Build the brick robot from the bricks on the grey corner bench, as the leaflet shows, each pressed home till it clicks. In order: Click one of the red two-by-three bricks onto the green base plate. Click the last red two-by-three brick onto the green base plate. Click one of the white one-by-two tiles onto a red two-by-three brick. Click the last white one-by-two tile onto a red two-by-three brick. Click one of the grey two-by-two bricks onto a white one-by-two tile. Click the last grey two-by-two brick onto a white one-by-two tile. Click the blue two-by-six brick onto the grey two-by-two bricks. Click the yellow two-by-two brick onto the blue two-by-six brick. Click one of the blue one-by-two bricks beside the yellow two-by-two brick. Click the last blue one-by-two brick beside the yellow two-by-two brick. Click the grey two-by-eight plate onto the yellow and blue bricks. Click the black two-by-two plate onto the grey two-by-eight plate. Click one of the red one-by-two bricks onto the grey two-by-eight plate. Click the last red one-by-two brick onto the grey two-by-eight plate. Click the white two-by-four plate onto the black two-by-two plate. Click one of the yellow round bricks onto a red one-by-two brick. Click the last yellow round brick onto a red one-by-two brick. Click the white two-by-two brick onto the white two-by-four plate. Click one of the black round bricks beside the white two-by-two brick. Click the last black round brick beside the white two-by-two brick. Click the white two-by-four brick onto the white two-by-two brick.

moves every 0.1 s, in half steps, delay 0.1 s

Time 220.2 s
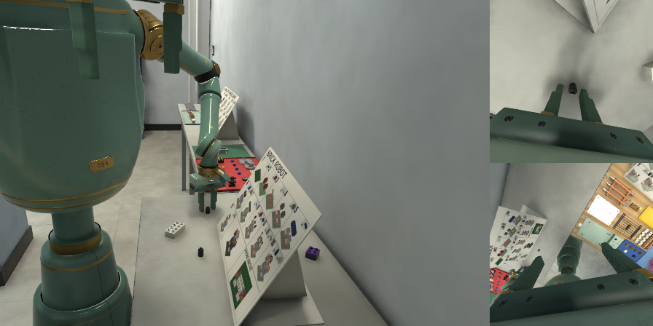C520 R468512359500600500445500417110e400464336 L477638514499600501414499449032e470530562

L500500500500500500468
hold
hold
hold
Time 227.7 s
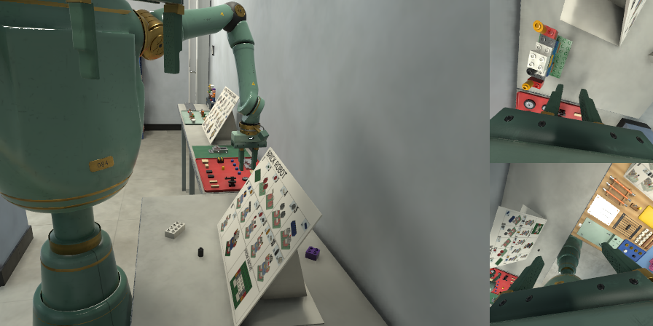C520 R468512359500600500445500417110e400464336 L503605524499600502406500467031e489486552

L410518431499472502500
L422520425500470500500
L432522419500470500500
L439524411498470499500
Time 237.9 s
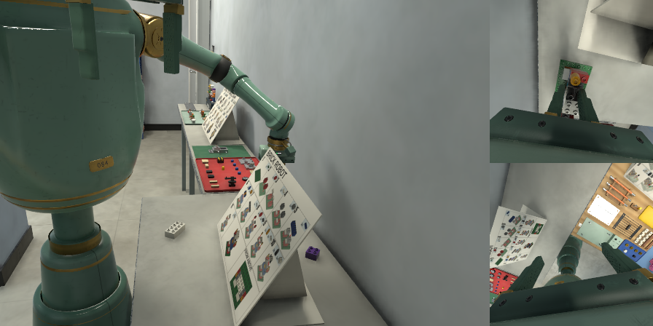C520 R468512359500600500445500417110e400464336 L531613517499600502401499486032e481526557

hold
L500494500
L500476500
L496456499
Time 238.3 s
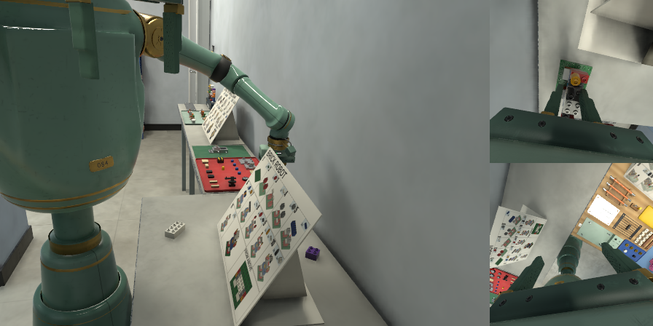C520 R468512359500600500445500417110e400464336 L531611517499600502401499486031e481524557

L476452497498502499500
L452464494498506499500
L420486487500512500500
L396504479500516500516
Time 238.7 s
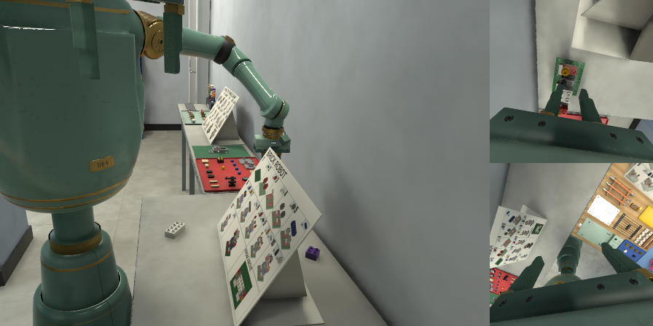C520 R468512359500600500445500417110e400464336 L522604516500600502400500490031e484505559

L385514472499518502500
L386518468499520502500
L390522463499520502500
L394522458499522502500
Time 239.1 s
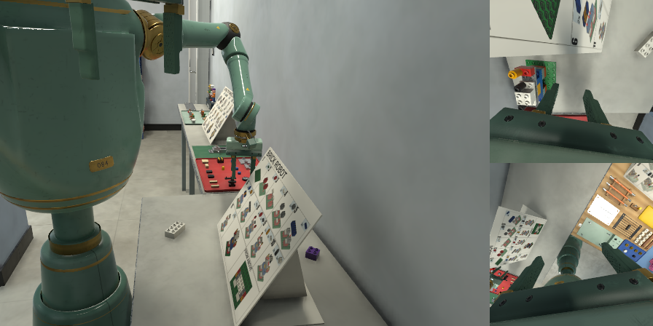C520 R468512359500600500445500417110e400464336 L502607510500600502400500502047e486500558

L397526453499522502500
L403530448500522500500
L405532442500520500500
L408532439500520500500
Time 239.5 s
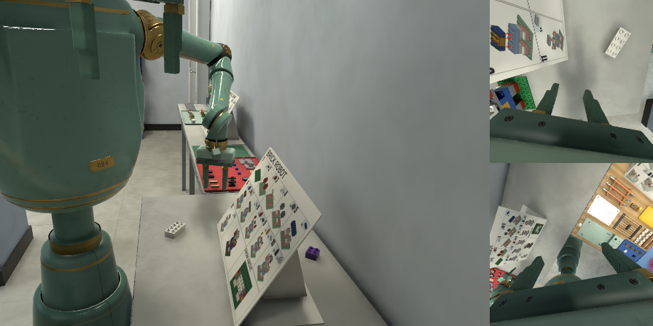C520 R468512359500600500445500417110e400464336 L481613500500600502402499518047e479516561

L409534433500520500500
L412536430500518500500
L424538433500516500500
L440538442500512500500e442586457
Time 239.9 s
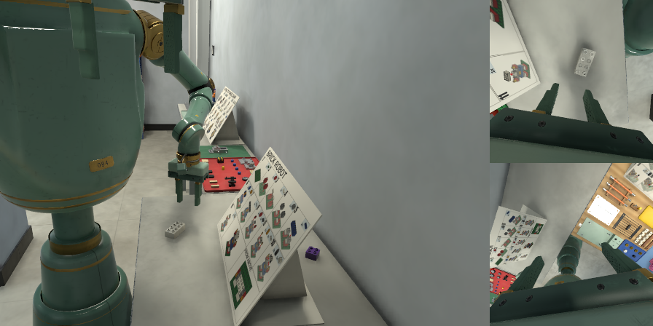C520 R468512359500600500445500417110e400464336 L461622485500600502405499532047e462548555

L461538461500510500500
L479534479
L492520491
hold
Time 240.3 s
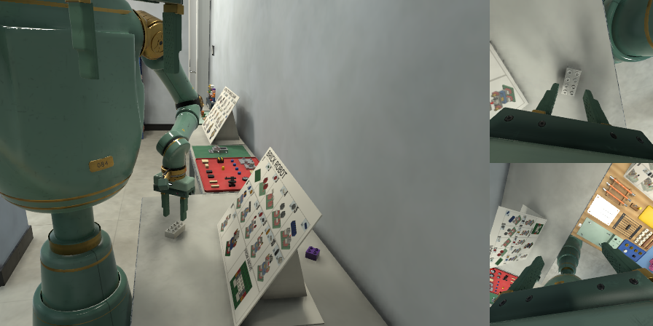C520 R468512359500600500445500417110e400464336 L455628479500600502407499537047e457556550

hold
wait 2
L501516498
L503534497
L502544499
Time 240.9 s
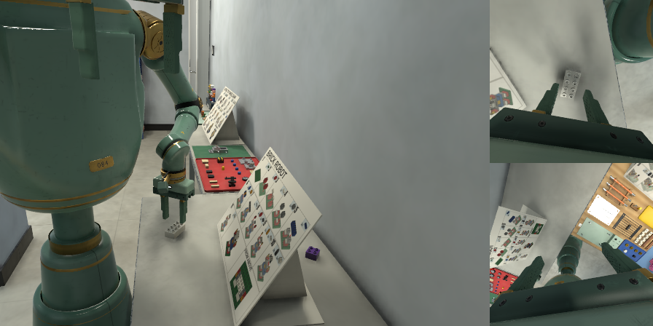C520 R468512359500600500445500417110e400464336 L455632479500600502407499537047e456558548

L502542499
L502530501498502499500
L500516500
L499506502
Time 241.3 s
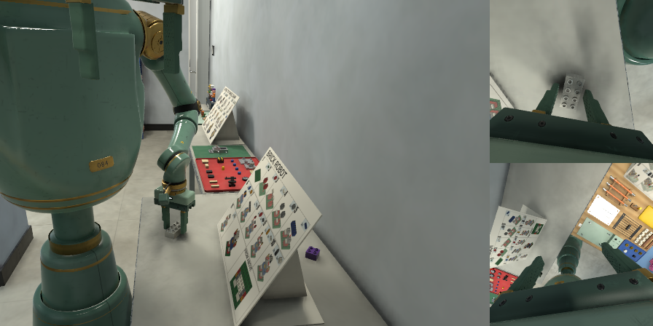C520 R468512359500600500445500417110e400464336 L456639479500600502407500537047e455559547

hold
L500500500
L500500500500500500460
L500500500500500500460
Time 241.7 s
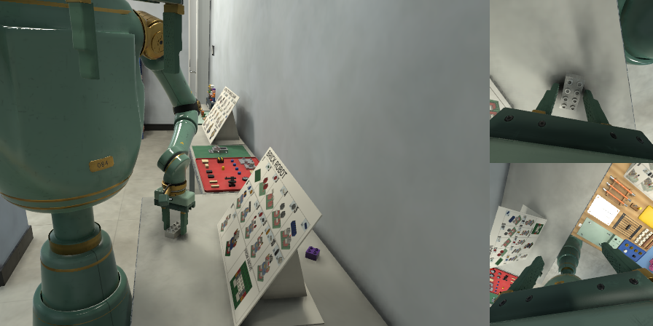C520 R468512359500600500445500417110e400464336 L456639479500600501407500537047e455559547

L500498500500500500460
L500498500500498500490
L500500500500498500490
L498500499500500500490
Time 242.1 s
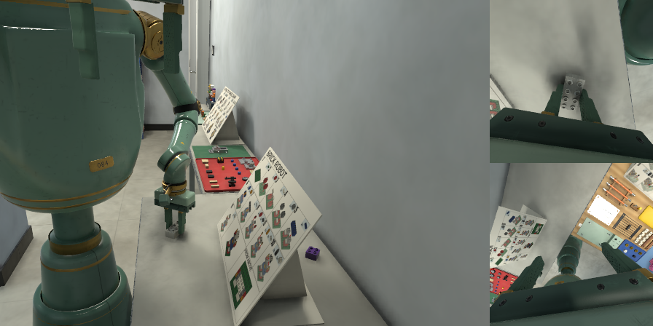C520 R468512359500600500445500417110e400464336 L456639479500600501407500537031e455559547

hold
hold
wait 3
L498484501
L498468501
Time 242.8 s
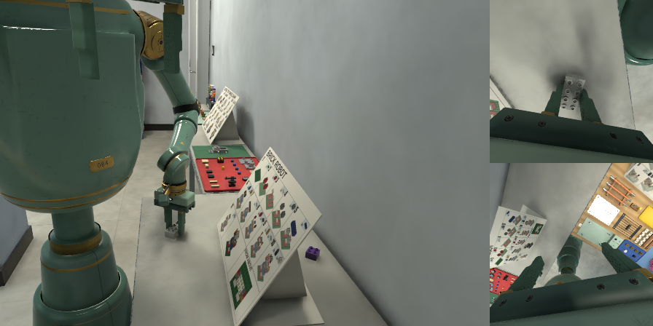C520 R468512359500600500445500417110e400464336 L456639479500600501407500537031e455559547

L498458499
L498458499
L498472499
L500488500
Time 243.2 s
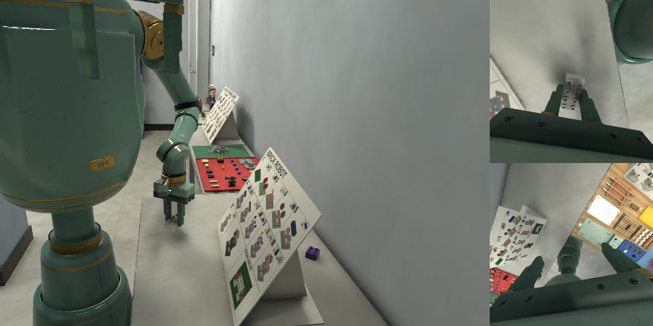C520 R468512359500600500445500417110e400464336 L455631479500600501407500537031e456557549

hold
hold
hold
L506478508500498500500
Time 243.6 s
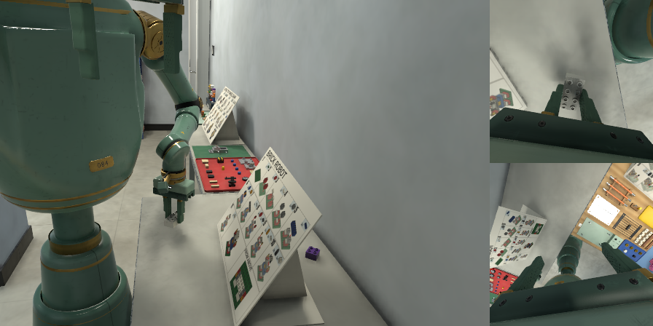C520 R468512359500600500445500417110e400464336 L455630479500600501407500537031e456557549

L513456519500494500500
L530446540500490500500
L549446561502488501500
L562454573502484501500
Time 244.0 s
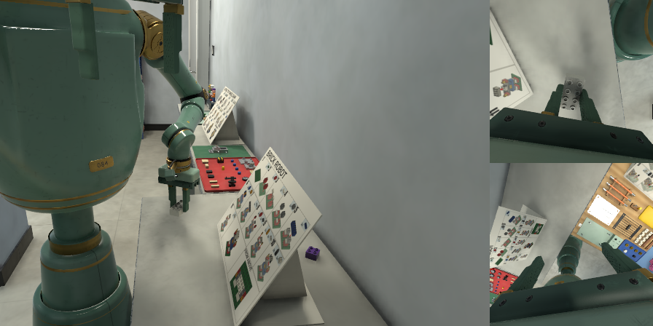C520 R468512359500600500445500417110e400464336 L460621484500600501405500532031e460551553

L571462576500482500500
L578468574500482500500
L584468569500482500500
L587468564499480502500
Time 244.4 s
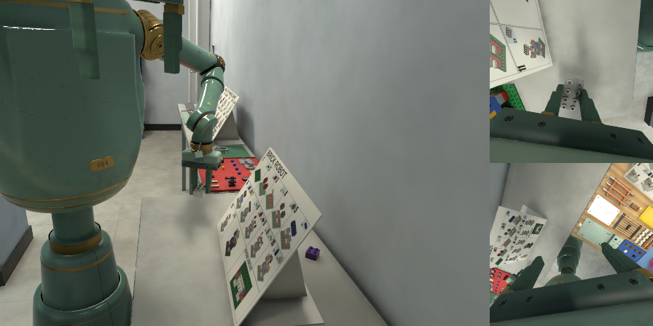C520 R468512359500600500445500417110e400464336 L477612502500600502402500518031e478518562

L591468559499480502500
L594468555500480500500
L594468555500480500500
L597470552500480500500
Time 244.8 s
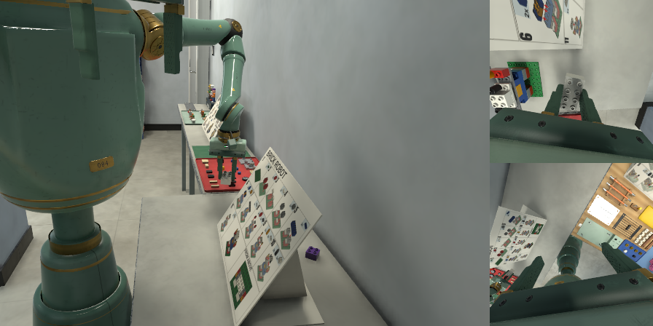C520 R468512359500600500445500417110e400464336 L494607512499600501400499505031e488497556

L599472546501482498500
L601476541501482498500
L598482536501484498500
L588494526500486500500
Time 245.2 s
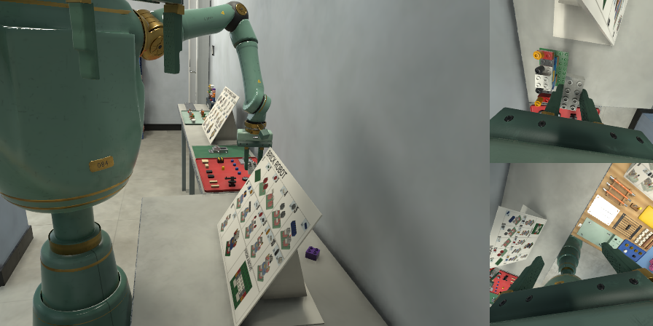C520 R468512359500600500445500417110e400464336 L518601522499600502400500491031e492485549

L573506515500490500500e502540509
L543520509
L518528503501498498500
L502524501
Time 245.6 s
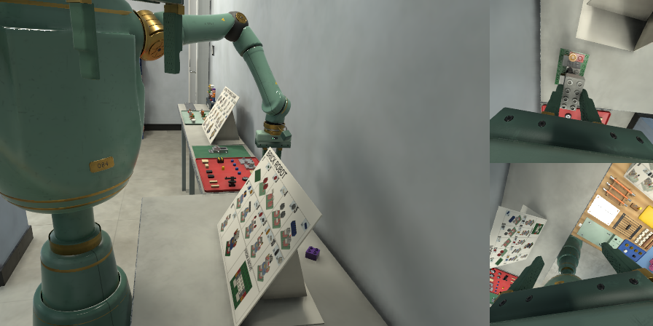C520 R468512359500600500445500417110e400464336 L528604524499600501401499486031e492492551

L498516499
hold
hold
hold
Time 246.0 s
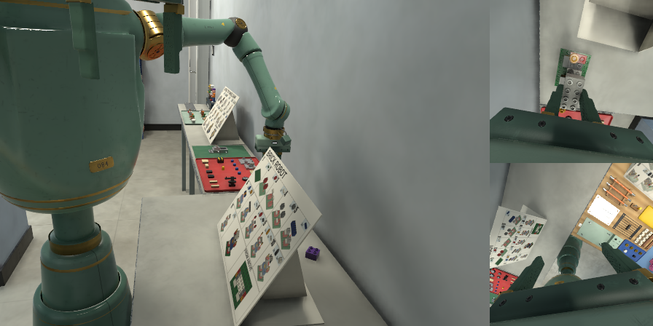C520 R468512359500600500445500417110e400464336 L528607524500600502401500486031e492496552

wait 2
L501504498
L499508496
L497508495
L499502496
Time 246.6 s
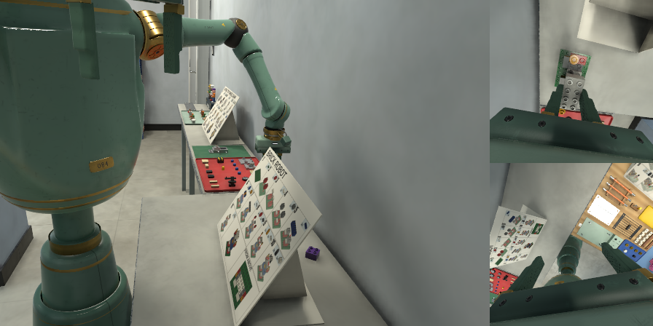C520 R468512359500600500445500417110e400464336 L528608524499600502401500486031e492497551

L499500502
L500502508
L500502508
hold
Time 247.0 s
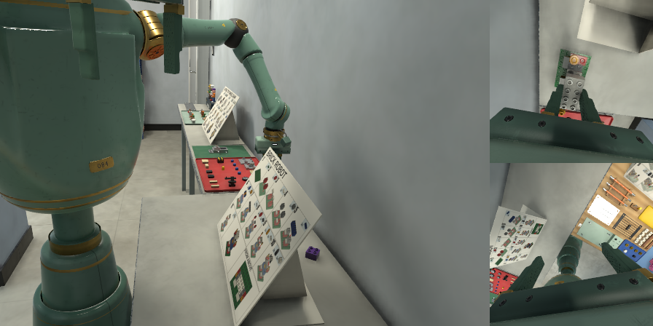C520 R468512359500600500445500417110e400464336 L528608524500600501401500486031e492497551

hold
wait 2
L499506502
L498512501
L498518501
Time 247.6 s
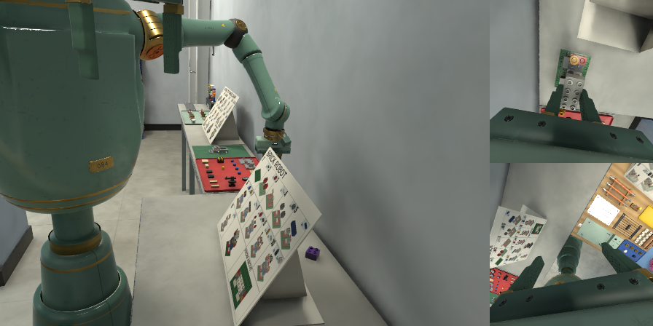C520 R468512359500600500445500417110e400464336 L528608524500600501401500486031e492497552

L498522501
L498518501
hold
hold
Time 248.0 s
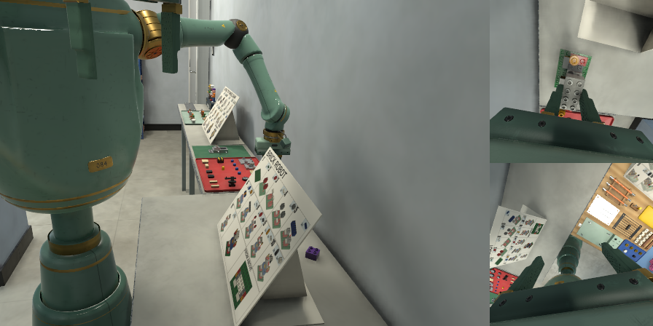C520 R467512359500600500445500417110e400464336 L528609524500600502401500486031e493498551

hold
hold
L497508503
L497500503498498501517
L498498501
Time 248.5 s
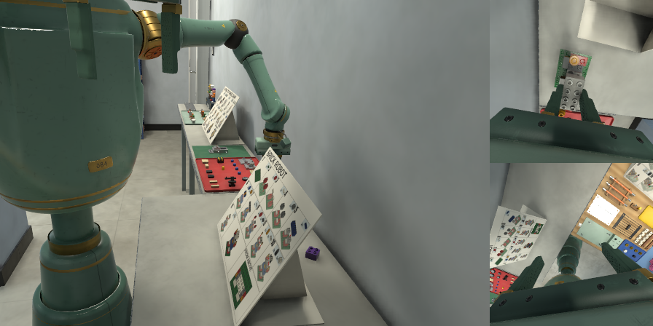C520 R468512359500600500445500417110e400464336 L528609524500600502401500486031e492498551

L496498501500500500500
hold
L500494500
L502474501
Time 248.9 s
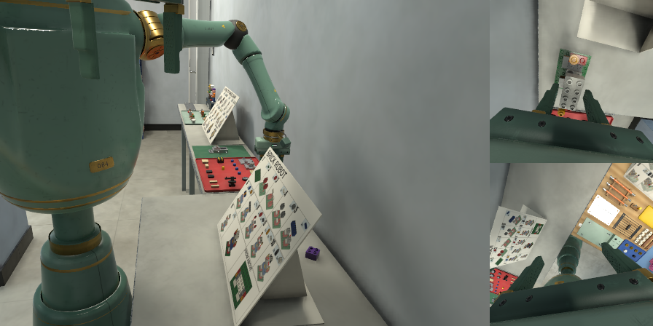C520 R468512359500600500445500417110e400464336 L528609524499600501401500485048e492498552

L500450500
L496424513
L490410533
L486418552
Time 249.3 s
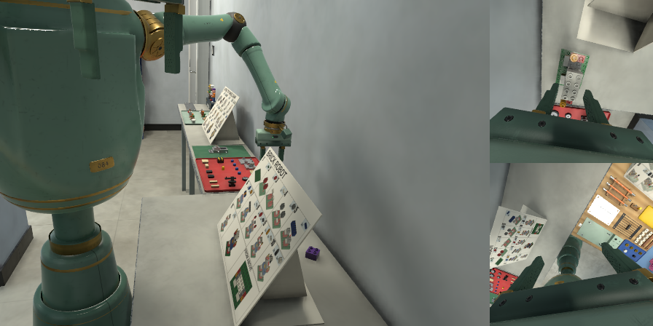C520 R468512359500600500445500417110e400464336 L528599525499600501401500486048e490489552

L483438564499500502540
L485458556499500502540
L490472539502500501540
L494486519502500501522
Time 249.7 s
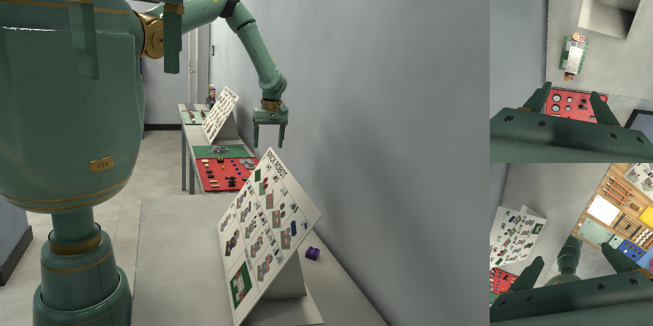C520 R468512359500600500445500417110e400464336 L525586536500600501401500485088e484474552

hold
hold
hold
hold
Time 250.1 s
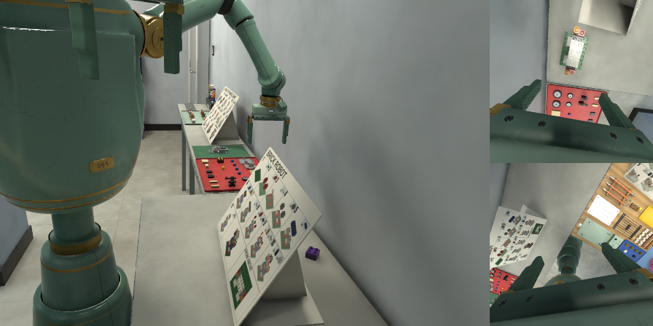C520 R468512359500600500445500417110e400464336 L525584538499600501401500485110e483472552

hold
L500500500
hold
hold
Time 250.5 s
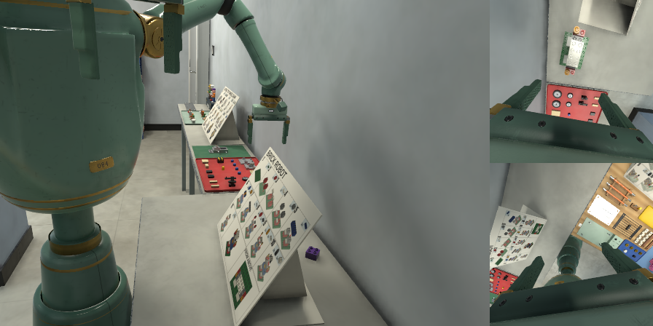C520 R468512359500600500445500417110e400464336 L525584539499600502401500485110e483472552

hold
hold
hold
hold
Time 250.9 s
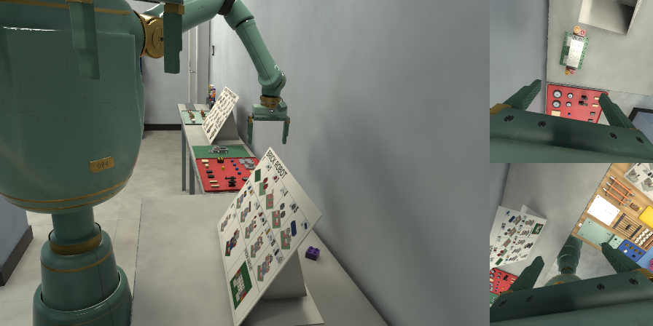C520 R468512359500600500445500417110e400464336 L525584539499600502401500485110e483472552

done
